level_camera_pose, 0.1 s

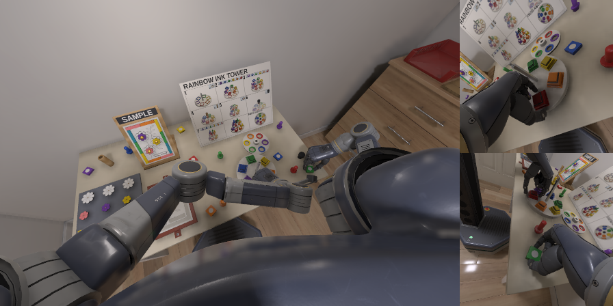R 367 645 288, -4 98 -20, -100 -3 6, 16, tips 15 25 124, 15 67 125, 6 44 69, -10 40 62, -21 39 56. L 139 629 212, -5 100 0, 44 2 -90, 30, tips 15 -16 124, 15 -78 125, 7 -43 74, -10 -40 66, -21 -39 59. Base. Head -15 60. Camera 661, 0 87 50, 100 0 0
R592661322496598480400497506016t500500500i500500500m500500500r500500500l500500500 L535657303495600500544502410030t500500500i500500500m500500500r500500500l500500500 B500500500 E500500

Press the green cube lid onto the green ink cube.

R592661322496598480400497506001t501518495i502483495m500500498r500500498l500500498 Lr500500499l500500501
